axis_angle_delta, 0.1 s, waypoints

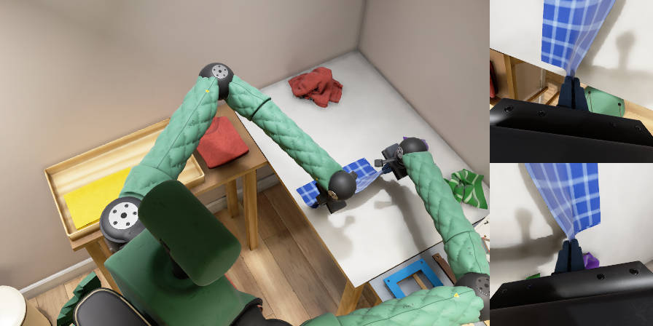R 898 -71 103, 12 33 -94, 32 88 35, 3. L 650 18 102, 12 33 -94, -32 -88 -35, 3. Base. Camera -155 -438 1620, 40 41 -82, 68 -74 -4

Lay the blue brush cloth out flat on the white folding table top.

right position: -0.9 -3.5 -3.0; rotation: 0.95 -0.30 -0.01 3.6; gripper: 0.0
left position: -1.5 -2.8 -3.0; rotation: 0.93 -0.36 0.01 7.0; gripper: 0.1
base: 0.0 0.0 -0.1
